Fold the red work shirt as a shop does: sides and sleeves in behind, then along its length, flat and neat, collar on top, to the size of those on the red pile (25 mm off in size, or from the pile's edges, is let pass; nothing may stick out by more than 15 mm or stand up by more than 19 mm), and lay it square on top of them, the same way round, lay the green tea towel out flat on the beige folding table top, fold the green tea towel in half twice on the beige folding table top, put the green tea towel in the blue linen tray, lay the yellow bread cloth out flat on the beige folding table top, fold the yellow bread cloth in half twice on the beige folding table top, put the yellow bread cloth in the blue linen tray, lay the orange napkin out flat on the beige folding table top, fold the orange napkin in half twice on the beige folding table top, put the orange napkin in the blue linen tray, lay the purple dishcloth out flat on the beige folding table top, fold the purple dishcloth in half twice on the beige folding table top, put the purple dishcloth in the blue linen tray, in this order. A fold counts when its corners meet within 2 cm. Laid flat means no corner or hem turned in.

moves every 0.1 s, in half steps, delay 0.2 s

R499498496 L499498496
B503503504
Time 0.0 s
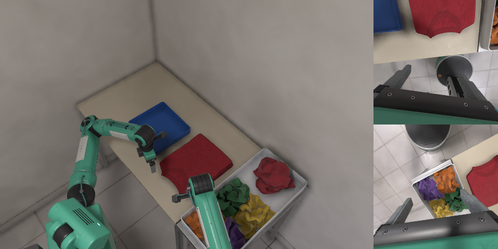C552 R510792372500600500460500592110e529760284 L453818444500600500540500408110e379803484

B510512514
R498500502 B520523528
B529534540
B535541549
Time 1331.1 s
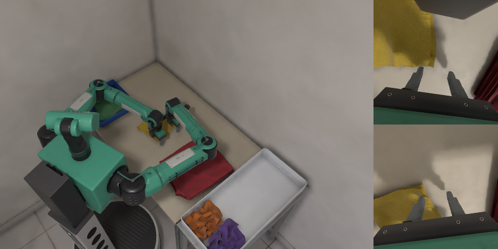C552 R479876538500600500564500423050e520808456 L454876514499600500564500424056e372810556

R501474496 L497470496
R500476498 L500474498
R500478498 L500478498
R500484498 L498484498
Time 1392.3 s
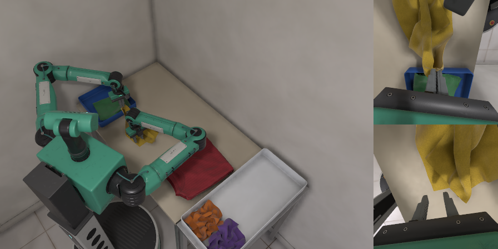C552 R426870512500600499576500565034e508808470 L400846557500600500417500444002e308779557

R496504503 L500498498500488500500
L500498498500494500500
hold
hold
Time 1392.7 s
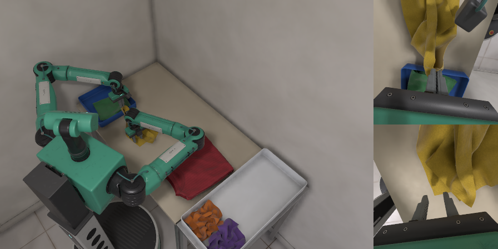C552 R425872514500600499576500565034e506809470 L400846557500600500424500436002e307779557

R500498498
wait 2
R504498497 L501498496
L503498495
hold
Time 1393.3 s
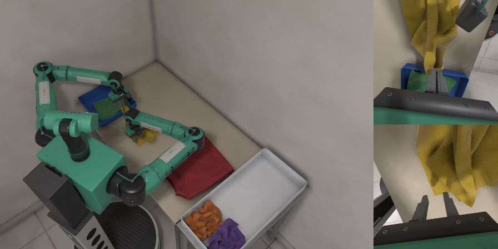C552 R425872514500600499576500565034e506809470 L400846557500600500424500436002e307779557

hold
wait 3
R501500496
R501502496
R499506496502500500500
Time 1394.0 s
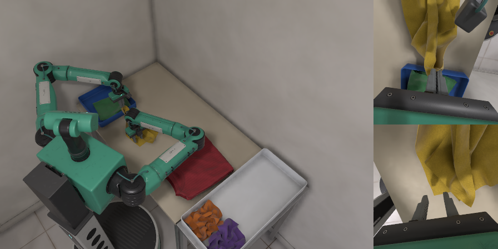C552 R425872514500600499576500565034e507809470 L400846557500600500423500436002e308779557

R497514496
R495524497502500498500
R495530495502500498500
R495532495504500497500
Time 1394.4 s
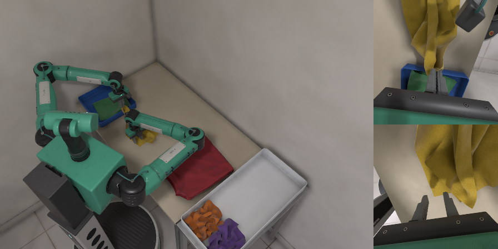C552 R425874513500600500576500565034e507810470 L400846557500600500423500436002e308779557

R497528494
R499520496
R499510496
hold
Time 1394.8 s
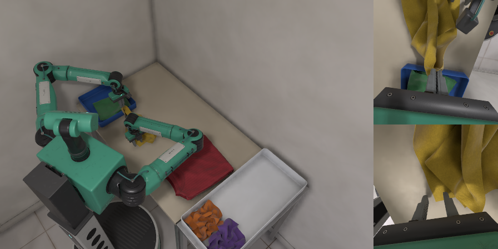C552 R424881513502600502576497565034e505813471 L400846557500600500423500436002e308779557

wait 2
R500500498
R500504498
R502508498
R502508498
